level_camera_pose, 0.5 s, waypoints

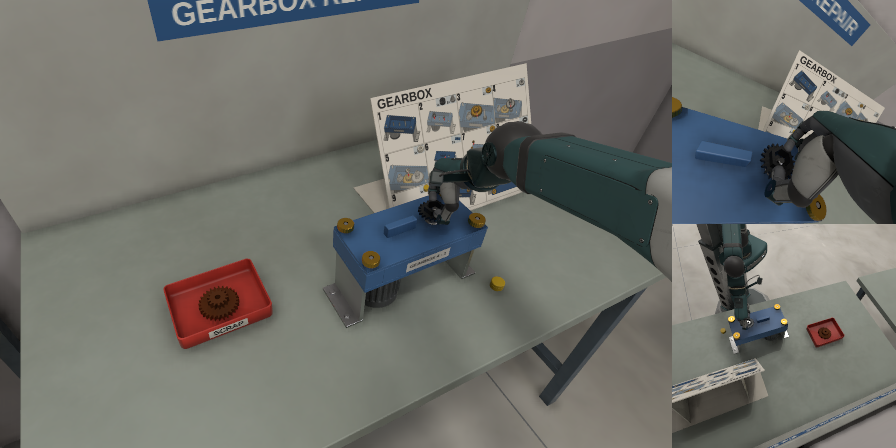R 190 526 596, -14 99 -1, -4 0 100, 15, tips 17 25 107, 18 67 108, 6 44 65. Base. Camera 699, 2 69 73, 100 -3 0
R548632399486599499496500600015t500500500i500500500m500500500 B500500500

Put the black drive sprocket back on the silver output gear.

R548632399486599499495500600000t500502499i501495498
